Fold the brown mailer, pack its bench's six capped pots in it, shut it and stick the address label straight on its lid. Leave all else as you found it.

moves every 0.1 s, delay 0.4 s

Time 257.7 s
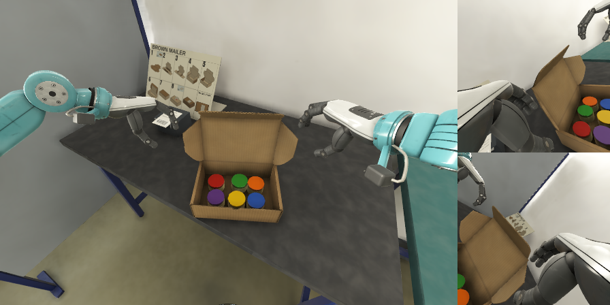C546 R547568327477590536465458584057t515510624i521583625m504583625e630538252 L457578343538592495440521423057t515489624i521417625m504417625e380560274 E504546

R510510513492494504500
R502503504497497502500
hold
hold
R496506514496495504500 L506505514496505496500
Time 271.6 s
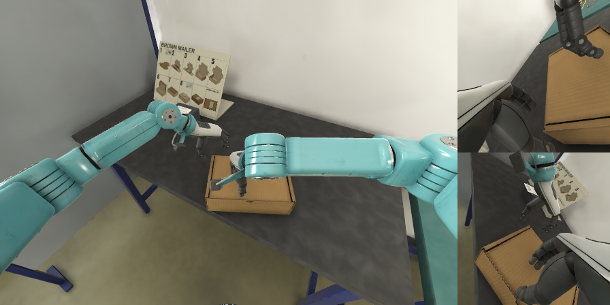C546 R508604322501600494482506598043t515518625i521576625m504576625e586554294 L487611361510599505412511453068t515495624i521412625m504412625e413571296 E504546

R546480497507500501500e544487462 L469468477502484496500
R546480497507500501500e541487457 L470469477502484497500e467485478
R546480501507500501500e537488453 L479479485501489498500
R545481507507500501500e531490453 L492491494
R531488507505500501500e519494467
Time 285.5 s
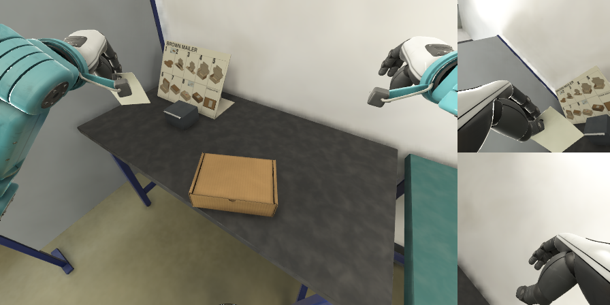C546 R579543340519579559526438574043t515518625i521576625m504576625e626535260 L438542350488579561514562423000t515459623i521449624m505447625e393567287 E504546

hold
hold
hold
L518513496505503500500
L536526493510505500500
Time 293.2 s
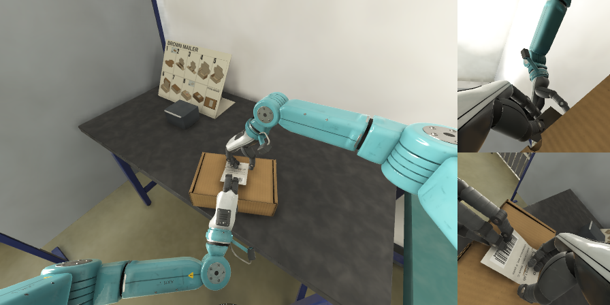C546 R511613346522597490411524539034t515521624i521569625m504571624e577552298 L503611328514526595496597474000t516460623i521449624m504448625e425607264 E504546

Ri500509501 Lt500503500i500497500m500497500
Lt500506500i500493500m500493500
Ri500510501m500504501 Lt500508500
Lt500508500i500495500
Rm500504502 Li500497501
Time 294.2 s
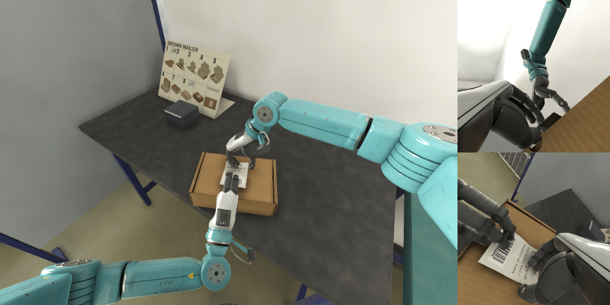C546 R511613346523597490411525539035t515521624i521571625m504572625e577552298 L503611328514526595496597474017t515471624i521439625m505439625e425607264 E504546

Ri500510501
Rm500504501
Lt500499500
Ri500511501
L500500499t500498500
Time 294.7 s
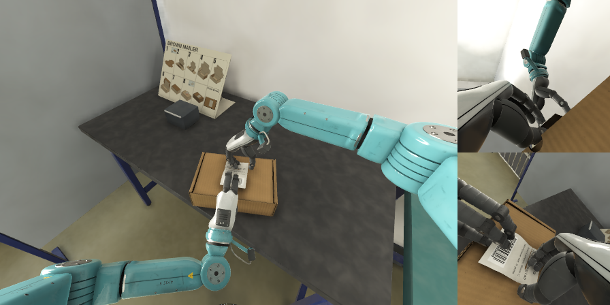C546 R511613346523597490411525539036t515521624i521572625m504572625e577552298 L503611328514526595496597474019t515472625i521438626m504438625e425607264 E504546

L499500498
L499501498
L499500498
L500500497
L500500497t500498500
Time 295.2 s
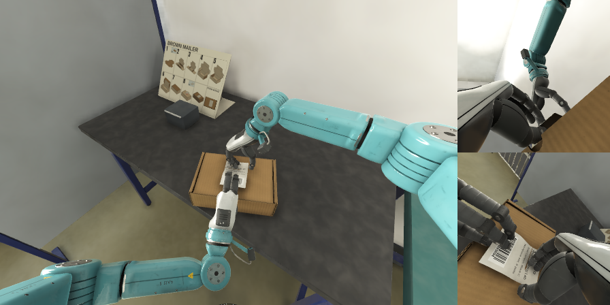C546 R511613346523597490411525539036t515521624i521572625m504573625e577552298 L503611328514526595496597474017t515471624i521438626m504438625e425607264 E504546

L499500496t500497499
Ri501511501 L499500496
L499500496t500496499
Rm499504501 L500500495t500496499
L500500495
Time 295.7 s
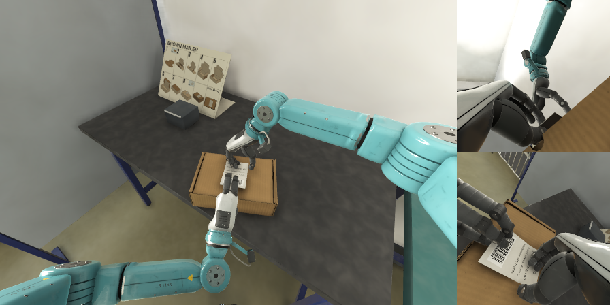C546 R511613345523597490411525539036t515521624i521572625m504573625e577552298 L503611326514526596496597474018t515471625i521438626m504438625e424607263 E504546

Ri500511501 L499499494
L499499494t500496498
Ri500511501m500504501 L499499493
L499500491
L499500489
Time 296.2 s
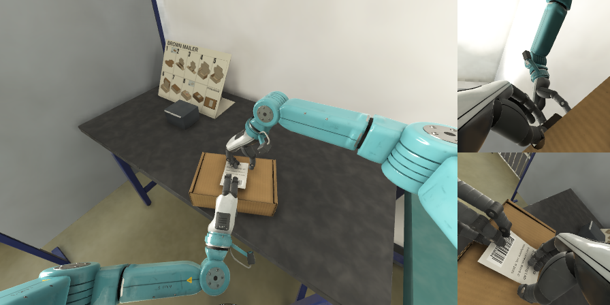C546 R511613345523597490411525539036t515521624i521572625m504573625e577552298 L503611325514526596496597474017t515470625i521438626m504438625e424607262 E504546

L499499488t500496499
Rm500502501 L499499491t500496499
Ri499508501m500501501
Ri499507501
Rm500500501 L500500498t500499500
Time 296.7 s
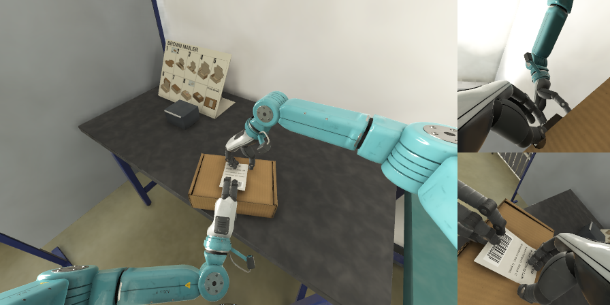C546 R511613345522597490411524538038t515521624i522574625m504574625e577552298 L502611323514526596496597474017t515470624i521438626m504438625e423607261 E504546

Ri499506501 Lt500501501
Ri499506501m500499500
Ri499506501
L501501502
Ri499505500
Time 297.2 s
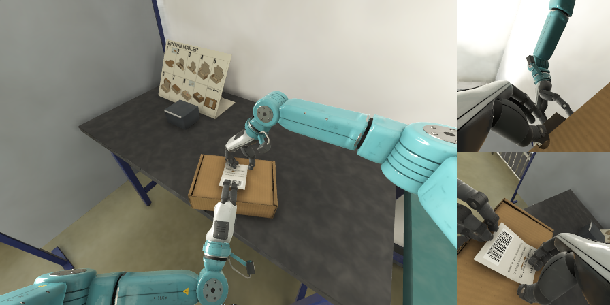C546 R511613345522597490411524539038t515521624i522575626m504574626e577552298 L502611320514526596496597474013t515466623i521438626m504438625e423608260 E504546

Rm500499499
Ri499504500
Ri499504501
R504505500 L500501499
R503498496500499498500i499503501 L499499491
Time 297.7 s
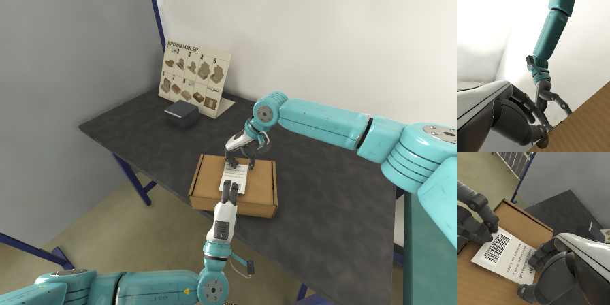C546 R510613345522597490411524538038t515521624i521574626m504573626e577552298 L502611320514526595496597474015t515468624i521438626m504438625e423608260 E504546

R501490490500498498500e506490500 L495496482
R498490482e508489500 L485488480
R496494477i501497499 L474481482
R497503479i501496499 L467477487
R498508485 L463474492e461483498
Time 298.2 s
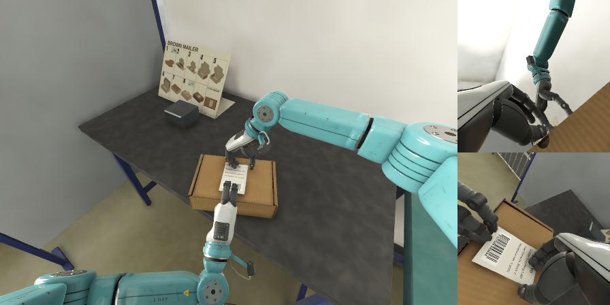C546 R511612344523597490411525538038t515521624i520576626m504572625e578552298 L502611319514526595496597474015t515468624i521438626m504438625e423608259 E504546

R499512492i500498500 L461473493501500500500e460480499
R500512498 L463475493
R500508500 L477485496
hold
L500500501
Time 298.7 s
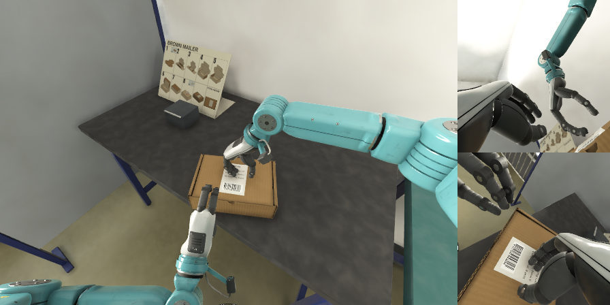C546 R510611335524597491411526537037t515521624i521574625m504572625e582550297 L490602310514527595496596474015t515468624i521438626m504438625e407603255 E504546

R502504498i500503501m500501501
R501496493
R500488486i501504501
R498489479i501502500
R497499475i500499500
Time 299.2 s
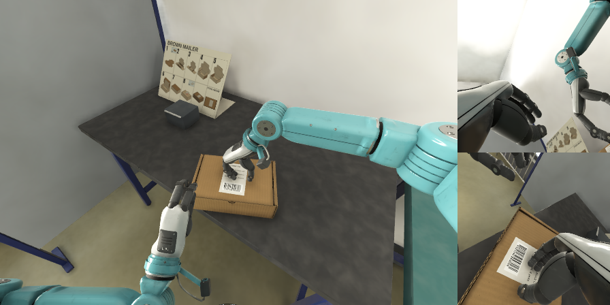C546 R509613334523597491411525537035t515521624i521570625m504572625e582551297 L478594308515526595496597474015t515468624i521438626m504438625e397598254 E504546

R498510483
R499515494
R500511499
Ri500501500
R501505499m500501500
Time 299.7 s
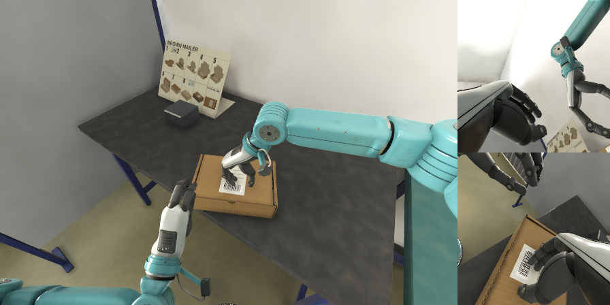C546 R509610327524597491411526537037t515521624i521574626m504573626e585550296 L478593308514526596496597474015t515468624i521438626m504438625e397598254 E504546

Ri500503500
hold
Rm500502500
Ri501504501
Rm501502501
Ri501505501
Rm500502501
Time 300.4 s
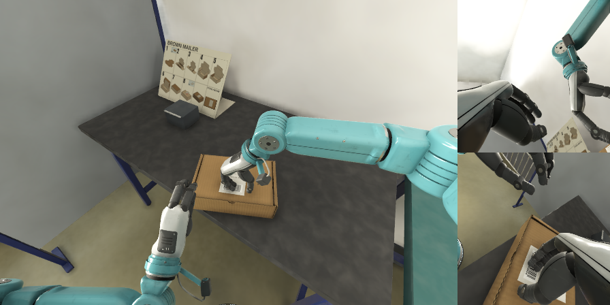C546 R508614324523597491411525537035t515521624i521571625m504572625e585552295 L478594308514526596496597474015t515468624i521438626m504438625e397598254 E504546

Ri500505501 L500500500
Ri500506501
hold
Rm500503501 L499500500
Ri501507501
L500500500
R502493499t500494500i501514501m500509501 Lt500506500i500495500m500495500
R503472499t500489500i501522500m500517501e504481501 Lt500511500i500489500m500489500
R511457497500503500500t500484500i500519499m500518500e513473498 Lt500516500i500484500m500485500
R524457491500508500500t500482500i499512499m500515499 Lt500514500i500486500m500487500
R536465486499511500500i499505500
R542471485499512500500
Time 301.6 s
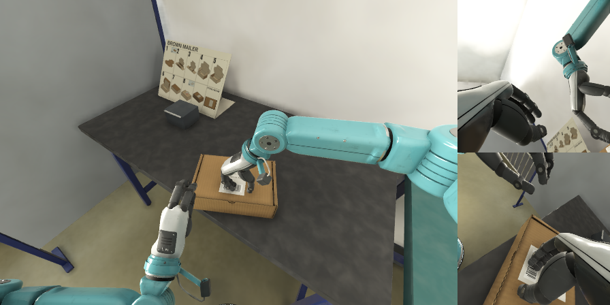C546 R508613324524597490411525537041t515520624i522577626m504576626e586551295 L478593308514526596496597474017t515469624i521437626m504437625e397598254 E504546

R544475484499513499500m500501500
R544475483499514499500t500499500
R545475483499514500500e536484468
R545475483499513500500
R535481487500510500500
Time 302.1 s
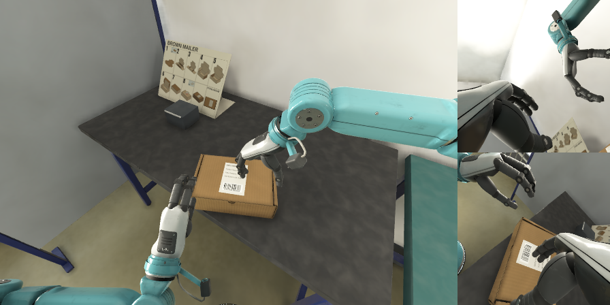C546 R522593319522597487417525549082t515499624i521596625m504596625e600540289 L478594308514526596496597474051t515486624i521420626m504420625e397598254 E504546

R517491494
R504498499499501499500
hold
hold
R490511514500498500500
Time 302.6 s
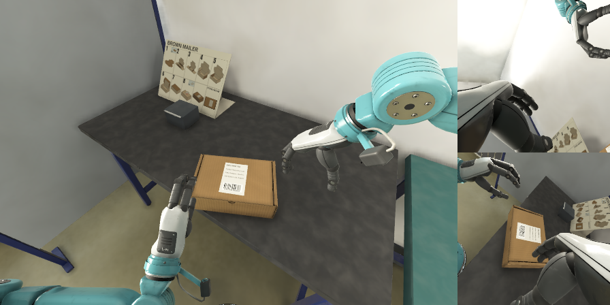C546 R544580310518597483430525567083t515498624i521596625m504596625e619533272 L478593308515526596496597474052t515487624i521420626m504420625e397598254 E504546

R479522528500496500500
R473527534500495500500
R474526533500495500500
R474526532501495500500
R474527533501494500500
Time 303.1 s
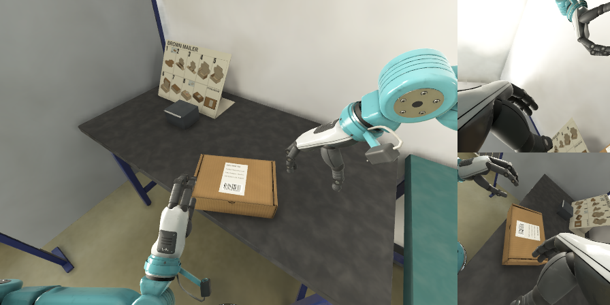C546 R544581312519597482431526567083t515498624i521596625m504596625e617534274 L478593308514526596496597475052t515487624i521420626m504420625e397598254 E504546

R474527534501494500500
R475527532501495501500
R481530523501496501500e473515513
R488532515e482514507
R495527507501499500500e490512503
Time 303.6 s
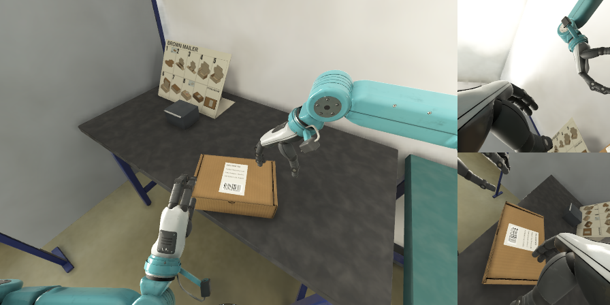C546 R530595330521596483425527560083t515498624i521596625m504596625e602541288 L478593308514526596496597474052t515487624i521420626m504420625e397598254 E504546

R499518502
R500509500
hold
hold
Rm500502501
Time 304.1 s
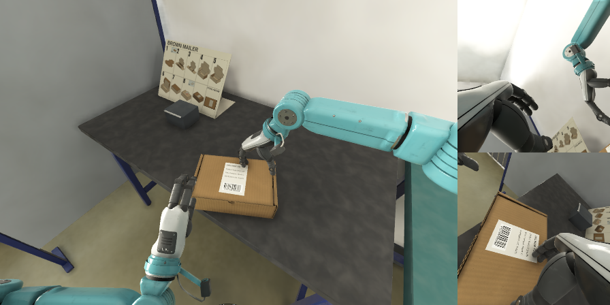C546 R522610340521596484421526555083t515498624i521596625m504596625e589549294 L478594308514526596496597474052t515487624i521420626m504420625e397598254 E504546

Rm500503501
hold
Rm500504501
hold
R502502499m500505501
R503484498
R504464496m499505500
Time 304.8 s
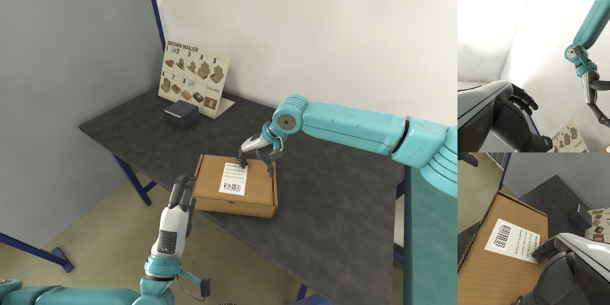C546 R521612341520597486421524556082t515498624i521595625m504594625e590550294 L478594308514526596496597474052t515487624i521420626m504420625e397598254 E504546

R511457486499502499500m500500499
R519463475499504500500m500498499
R526470468500506500500e534481481
R529474465500506500500e535482477
R529477463499506500500m500499500
R529477463499506500500
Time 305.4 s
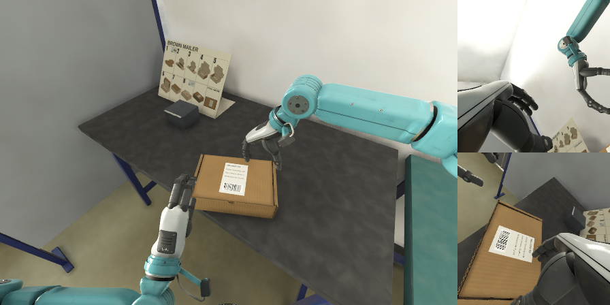C546 R525598336521597485422526557084t515498624i521596625m504598625e593544293 L478594308514526596496597474052t515487624i521420626m504420625e397598254 E504546

R529477463499506500500
R527478466499506499500
R517487478
hold
R500500499
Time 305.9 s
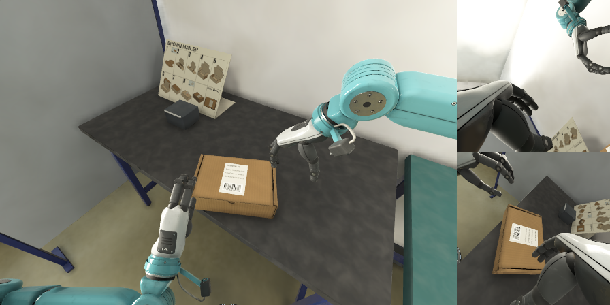C546 R538586320519597484428525565083t515498624i521596625m504596625e612536280 L478594308515526596496597474052t515487624i521420626m504420625e397598254 E504546

hold
hold
hold
hold
hold
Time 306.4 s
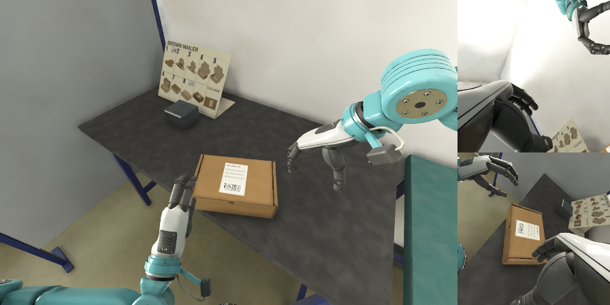C546 R546580310519597482432526568083t515498624i521596625m504596625e619534272 L478594308514526596496597474052t515487624i521420626m504420625e397598254 E504546

hold
hold
hold
hold
hold
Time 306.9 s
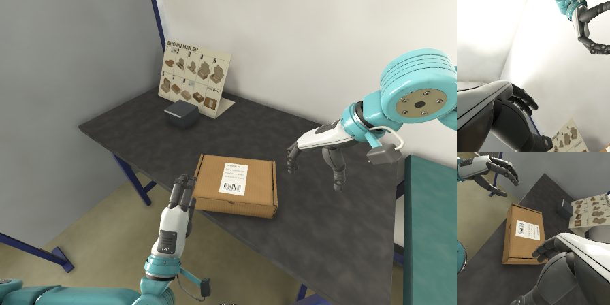C546 R546580310519597482432526568083t515498624i521596625m504596625e619534272 L478594308514526596496597474052t515487624i521420626m504420625e397598254 E504546

hold
hold
hold
hold
hold
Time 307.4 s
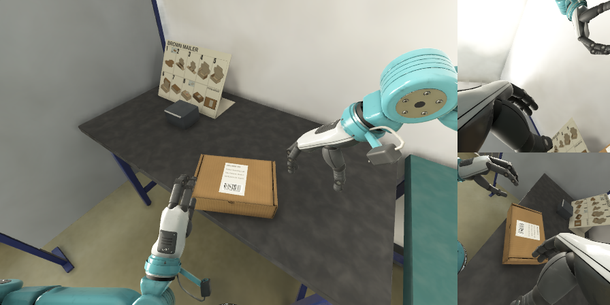C546 R546580310519597482432526568083t515498624i521596625m504596625e619534272 L478594308514526596496597474052t515487624i521420626m504420625e397598254 E504546

done
